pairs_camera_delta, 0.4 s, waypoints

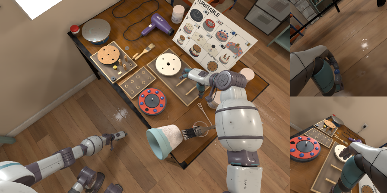R 248 -57 859, 2 34 94, -61 -75 28, 119, tips 21 -14 151, 30 130 153, 6 130 154. L -237 415 1645, 1 34 94, -85 50 -17, 6, tips 24 -38 133, 27 -75 135, 9 -54 83. Base. Camera 1695, -1 -34 -94

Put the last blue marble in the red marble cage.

R: position x=+0 y=+0 z=+0 thumb thumb_x=+1 thumb_y=+0 thumb_z=+0 index index_x=+0 index_y=+0 index_z=+0 middle middle_x=+0 middle_y=+0 middle_z=+0 | L: position x=+0 y=-5 z=-16 rotation rx=+0.0 ry=+0.2 rz=-0.1 grip=-4 thumb thumb_x=+1 thumb_y=-2 thumb_z=+0 index index_x=+0 index_y=+2 index_z=-1 middle middle_x=+0 middle_y=+0 middle_z=+0 | base forward=+0 left=+0 turn_left=+0.0
